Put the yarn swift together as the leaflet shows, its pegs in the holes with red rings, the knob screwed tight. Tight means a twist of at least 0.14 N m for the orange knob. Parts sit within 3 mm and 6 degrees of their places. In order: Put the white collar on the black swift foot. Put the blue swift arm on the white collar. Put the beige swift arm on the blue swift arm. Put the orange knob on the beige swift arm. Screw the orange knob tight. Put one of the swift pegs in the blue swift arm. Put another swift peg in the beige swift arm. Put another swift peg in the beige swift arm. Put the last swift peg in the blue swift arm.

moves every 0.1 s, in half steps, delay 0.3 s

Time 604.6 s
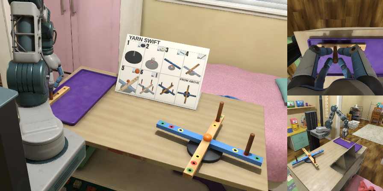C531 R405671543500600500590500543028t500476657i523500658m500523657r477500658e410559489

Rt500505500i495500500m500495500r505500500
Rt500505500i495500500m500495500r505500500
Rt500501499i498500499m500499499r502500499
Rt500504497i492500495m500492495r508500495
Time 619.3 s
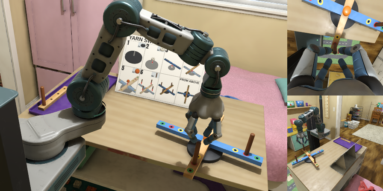C531 R556650439500600500558500418036t500473657i528500657m500527657r473500657e489560450

R459496545500490500500
R449496551500486500500
R436502560500482500500
R428508570500480500500
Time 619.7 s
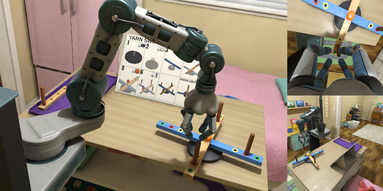C531 R552649444500600500561500421036t500473657i528500657m500527657r473500657e485559453

R424508580500478502500
R422506584500476502500
R422506580500476502500
R420506576500476502500
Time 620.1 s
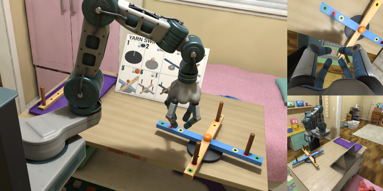C531 R539647457501600500570499429036t500473657i528500657m500527657r473500657e471556459

R420508574502476502500
R420512574502476500500
R418512574500474500500
R414510572500474502500
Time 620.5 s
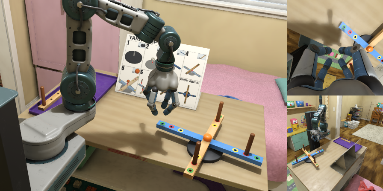C531 R522647475500600499582499443036t500473657i528500657m500527657r473500657e456555464

R412510570500474502500
R412510570500474502500
R408512566500474500500e450502501
R404514560502476500500
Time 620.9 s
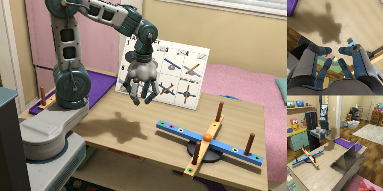C531 R504648491501600500591499459036t500473657i528500657m500527657r473500657e443555465

R401516553502476502500
R401516545500474502500
R403516539500474502500
R403516535500474500500
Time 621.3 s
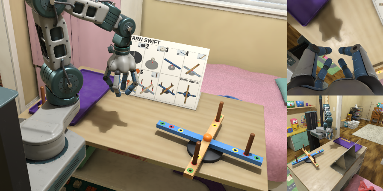C531 R484649505501600500597499477036t500473657i528500657m500527657r473500657e431555465

R401514533502474500500
R395514531502474502500
R393512529500474502500
R393512529500474502500
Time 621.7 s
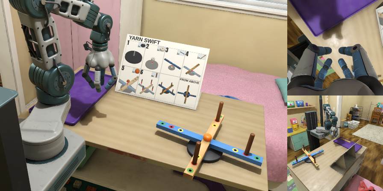C531 R463650514501600499600499496036t500473657i528500657m500527657r473500657e423556462

R395514531500476502500
R399520529500476500500
R399526525500478500500
R401528519502478502500
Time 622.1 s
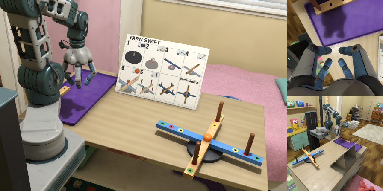C531 R440651521500600500599500516036t500473657i528500657m500527657r473500657e418556460

R410528516502480502500
R420528510500484502500
R436526510500488502500
R450522509502490502500
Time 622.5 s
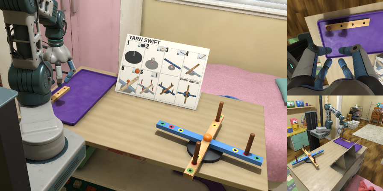C531 R418655526501600500595500532036t500473657i528500657m500527657r473500657e414555464

R468518507
R480514503500498500500
R490510502500498500500
hold
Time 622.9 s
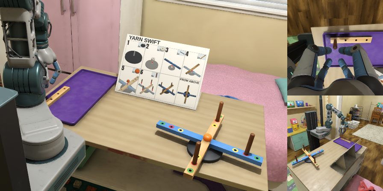C531 R404659529500600500591500541036t500473657i528500657m500527657r473500657e410555469

R502508500
hold
hold
hold
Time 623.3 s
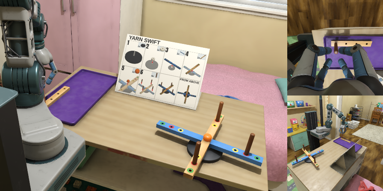C531 R401660529500600500590500543036t500473657i528500657m500527657r473500657e409555470

R500512502
R500518506
R500526508
R500532506
R500536504
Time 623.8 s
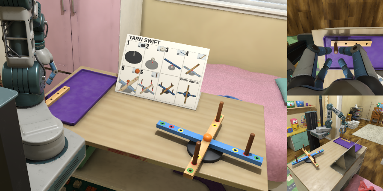C531 R401660529500600500590500543036t500473657i528500657m500527657r473500657e409555470

R500536502
R500536500
R502534500
R502528500
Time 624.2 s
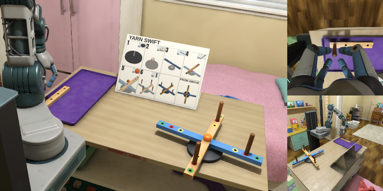C531 R401665531500600500590500543036t500473657i528500657m500527657r473500657e408556475

R500522500
hold
hold
hold
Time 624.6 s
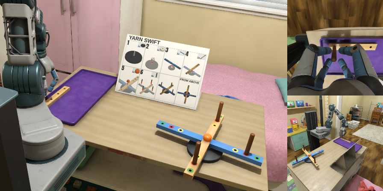C531 R401670531500600499590500543036t500473657i528500657m500527657r473500657e408557479

R498508498
R494508498
hold
hold
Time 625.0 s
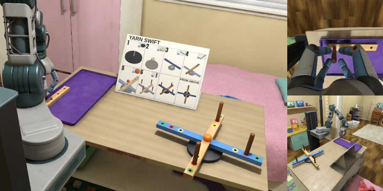C531 R401671531500600500590500543036t500473657i528500657m500527657r473500657e408557480

hold
Rt500504500i495500500m500496500r504500500
hold
Rm500496500r504500500
Rt500504500i495500500m500496500r504500500
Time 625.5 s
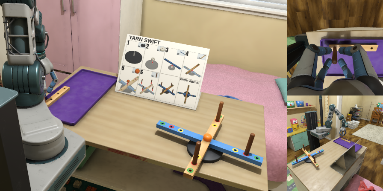C531 R400671530500600500590500543036t500473657i528500657m500527657r473500657e408557479

Ri495500500m500496500r504500500
Rt500504500i495500500m500496500r504500500
Rt500504500i495500500m500496500r504500500
Ri495500500m500496500r504500500
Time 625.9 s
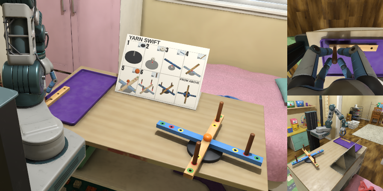C531 R400671530500600500590500543026t500478657i522500657m500523657r478500657e408557479

Rt500504500i495500500m500496500r504500500
Rt500504500i495500500m500496500r504500500
Rt500504500i499500500m500495500r499500500
Rt500499500i498500499m500499499r502500499
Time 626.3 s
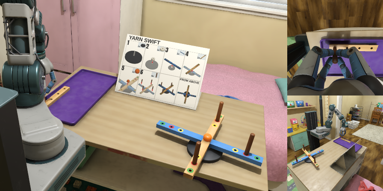C531 R400671530500600500590500543016t500483657i516500658m500518657r482500657e408557479

Rt500503498i491500495m500493496r509500496
Rt500508495i484500491m500486492r516500492
Rt500511494i481500489m500482490r519500490
Rm500483491
Rm500484491
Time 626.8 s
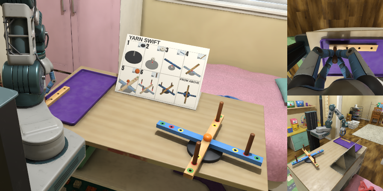C531 R400671530500600500590500543012t500484657i514500657m500516657r483500657e408557479

Ri482500490
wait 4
R500506498
hold
R500504498
R500502500
R500500500
R500498500
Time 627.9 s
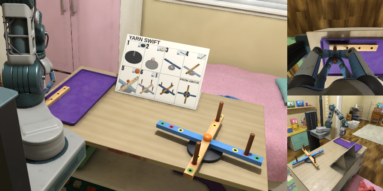C531 R400671530500600500590500543010t500485656i513500657m500515657r484500657e408557479

R500498500
R502498502
R502498500
R500498500
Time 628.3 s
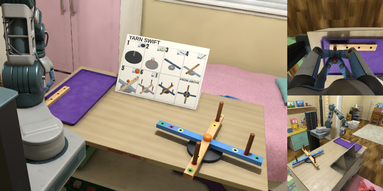C531 R400669530500600500590500543010t500485656i513500657m500515657r484500657e408556478

R500500500
hold
hold
hold
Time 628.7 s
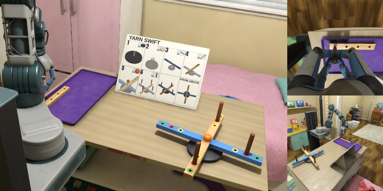C531 R400667530500600500590500543010t500485656i513500657m500515657r484500657e408556476

R506506498
R512502496500502500500
R524496497500504500500
R534492497500506500500
R548486497500508500500
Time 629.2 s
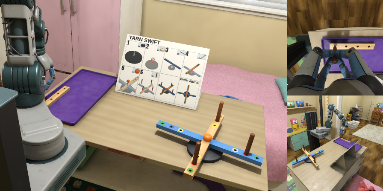C531 R400667530500600500590500543010t500485656i513500657m500515657r484500657e408556476

R560484496500510500500
R578484492500514500500
R594488488500520500500
R602490487500522500500
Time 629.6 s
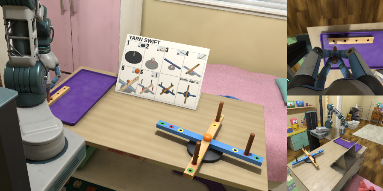C531 R408663530500600500592500539010t500485656i513500657m500515657r484500657e411555472

R604492485498524500500
R602494485498528498500
R600498483500530498500
R601500479500530498500
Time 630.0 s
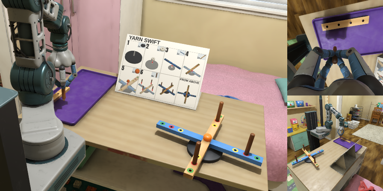C531 R427659527499600501596500526010t500485656i513500657m500515657r484500657e417555467

R601500475498530500500
R601502475500532500500i482499490
R601504475500532498500i482499490
R601506475500532498500i482499490
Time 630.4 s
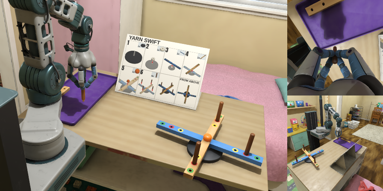C531 R449656523500600500600500505010t500485656i513500657m500515657r484500657e423555467

R601506473500532500500i482499490r518499489
R601506473500532500500
R599508473500532498500
R595508470500534498500
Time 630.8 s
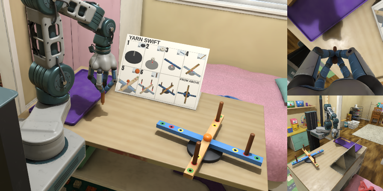C531 R470655518500600500598500481010t500485656i513500657m500515657r484500657e431555469

R595506464500534500500t500509496i482499490r518499490
R595508460500534500500
R595510460500532498500
R593508460500530498500
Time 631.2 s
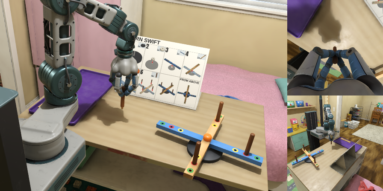C531 R492655511500600500591500458010t500485656i513500657m500515657r485500657e442555473

R591506458500528498500
R589508460500524498500
R585512462500520500500
R575514466500514500500
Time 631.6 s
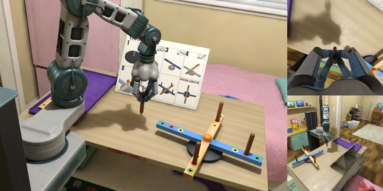C531 R512655503500600500578500437010t500485656i513500657m500515657r485500657e456556474

R565514470500512498500
R551512477500508498500
R538512483500506498500
R526514489
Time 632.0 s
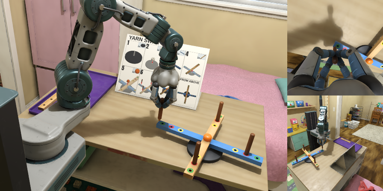C531 R530656494499600500567501426010t500485656i513500657m500515657r485500657e470559473

R516512492i482499490r518499490
Ri482499490r518499490
Ri482499490r518499490
R500508500i482499490r518499490
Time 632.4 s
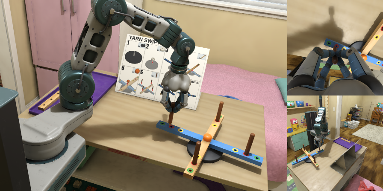C531 R539657490500600500564500423010t500485656i513500657m500515657r485500657e477561472

R500508500500502500500i482499490r518499490
Ri482499490r518499490
R500508500i482499490r518499490
Ri482499490r518499490
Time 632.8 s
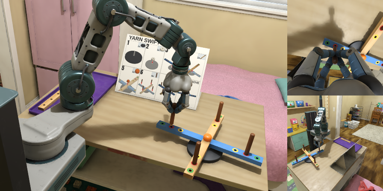C531 R540657490500600500564500423010t500485656i513500657m500515657r485500657e478561472

Ri482499490r518499490
Ri482499490r518499490
R500510502i482499490r518499490
R502510502i482499490r518499490
R502512502i482499490r518499490
R502512502i482499490r517499490
Ri482498490r517498490
Rt500509495i482498490r517498491
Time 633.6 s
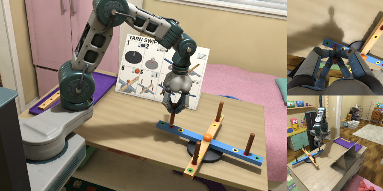C531 R540658490500600500563500422010t500485656i513500657m500515657r485500657e478561472

Ri482498490r517498491
Ri482498490r517498491
Ri482498490r518498490
Ri482498490r518498490
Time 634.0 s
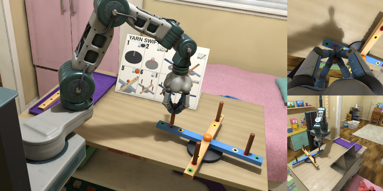C531 R541658490500600500563500422010t500485656i513500657m500515657r485500657e479561472

Ri482498490r518498490
R500508498i482498490r518498490
Ri482498490r518498491
R500510498i482498490r518498491
R500512500i482498490r518498491
Ri482498490r518498490
R500510502i482498490r518498490
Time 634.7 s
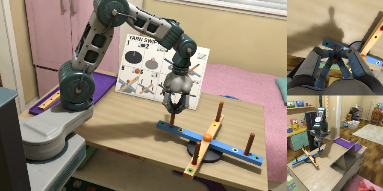C531 R541658490500600500563500422010t500485656i513500657m500515657r484500657e479561472

R500512500i482498490r518498490
R500512500i482498490r518498490
R500512500i482498490r518498490
R500512500i482498490r518498490
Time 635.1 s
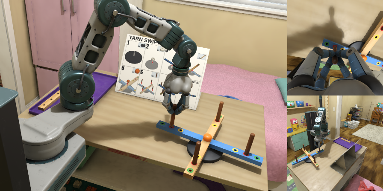C531 R541659490500600500563500422010t500485656i513500657m500515657r485500657e479561472

R500512500i482498490r518498490
R500512500i482498490r518498490
R500512500i482498490r518498490
R500512500i482498490r518498490
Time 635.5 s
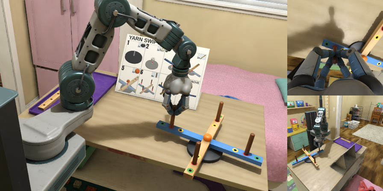C531 R541660490500600500563500422010t500485656i513500657m500515657r485500657e479561472

R500514500i482498490r518498490
Ri482498490r518498490
R500512500i482498490r518498490
R500512500t500509496i482498490r518498490
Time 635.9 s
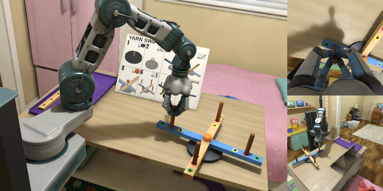C531 R541661490500600500563500422010t500485656i513500657m500515657r485500657e480562472

Ri482498490r518498490
Ri482498490r518498490
Ri482498490r518498490
Ri482498490r518498490
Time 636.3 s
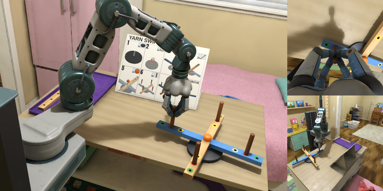C531 R541662490500600500563500422010t500485656i513500657m500515657r485500657e480562473

Rt500507497i487498493m500488494r514498493
Rt500502499i495499498m500496498r505499498
Rt500499500i501500500m500501500r499500500
Rt500497500i503500500m500503500r497500500
Rt500495500i505500500m500505500r495500500
Rt500488500i513500499m500512500r489500499
Rt500490501i512500500m500510501r490500500
Ri508500500m500507500r493500500
Rm500502500r498500500
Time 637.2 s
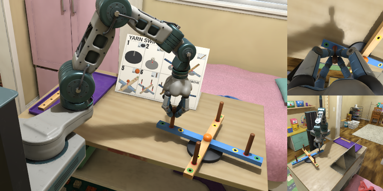C531 R541662490500600500563500422017t500482657i517500657m500518657r481500657e480562473

hold
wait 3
R498504500
R498498500
R500488500
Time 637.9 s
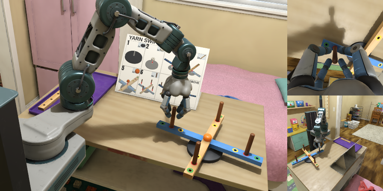C531 R541662490500600500563500422036t500472658i527500657m500527657r473500657e480562473

R502480498
R502474498
R502470498
R500468500
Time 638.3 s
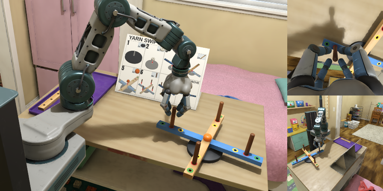C531 R541659490500600500563500422036t500472658i527500657m500527657r473500657e479561472

R500468502
R500484502
R500500500
hold
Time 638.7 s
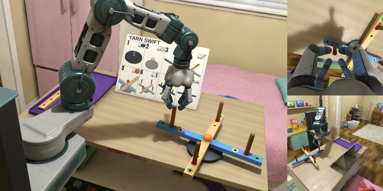C531 R541651490500600500563500422036t500472658i527500657m500527657r473500657e476560471

hold
R494496502t500488500i512500500m500512500r488500500
R486480504t500476500i524500500m500524500r476500500
R470464505t500471500i534500500m500534500r466500500
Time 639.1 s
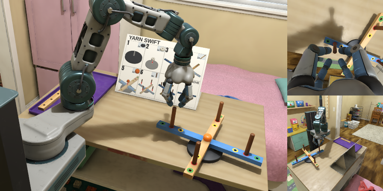C531 R541649490500600500563500422036t500472658i527500657m500527657r473500657e476560471

R456456505t500463500i539500500m500539500r461500500
R442458508t500463500i539500500m500539500r461500500
R434466514t500465499i530500500m500530500r470500500
R428476516t500479499i520500500m500520500r480500500
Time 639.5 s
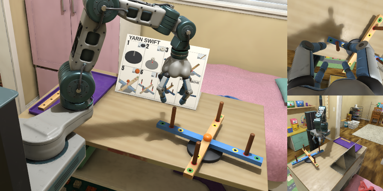C531 R536642491500600500563500422086t500447658i552500658m500552658r447500658e471558470

R426486514t500490499i513500499m500513499r487500499
R442494510
R462502507
R482508504
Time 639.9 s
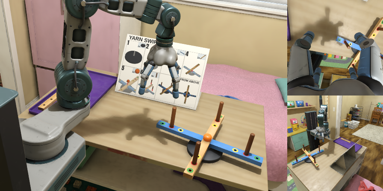C531 R522633494501600500563500422160t500408658i588500658m500588658r412500658e457555469

hold
hold
hold
hold
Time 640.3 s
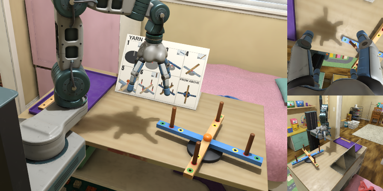C531 R514632495500600500563500422160t500406657i594500658m500594658r406500657e449555468

hold
hold
hold
hold
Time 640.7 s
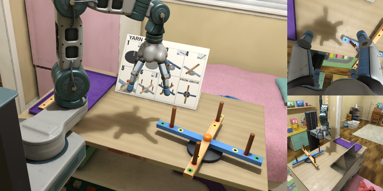C531 R514632495500600500563500422160t500406657i594500658m500594657r406500657e449555468

hold
hold
hold
hold
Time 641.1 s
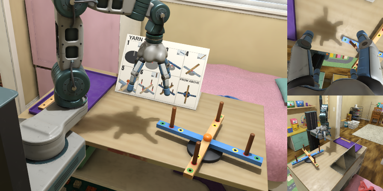C531 R515632495500600500563500422160t500406657i594500658m500594658r406500657e449555468

done
